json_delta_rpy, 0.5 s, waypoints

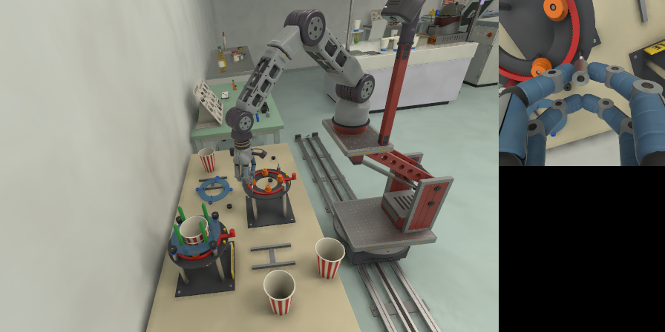R 765 314 235, 1 0 -100, 39 92 1, 9, tips 18 -13 145, 18 12 145, -18 5 143, -18 -6 143. Base. Camera 739 1102 830, 1 -83 -56, -99 6 -11

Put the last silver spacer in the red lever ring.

{"arm": {"position": {"x": -0.2, "y": 0.7, "z": -9.3}, "rotation": {"roll": -0.7, "pitch": 0.1, "yaw": 0.5}, "grip": 0.00, "thumb": {"thumb_x": 0.0, "thumb_y": 12.9, "thumb_z": -5.5}, "index": {"index_x": 0.0, "index_y": -19.1, "index_z": -8.5}, "middle": {"middle_x": 0.0, "middle_y": -12.2, "middle_z": -5.9}, "ring": {"ring_x": 0.0, "ring_y": 12.2, "ring_z": -5.9}}}
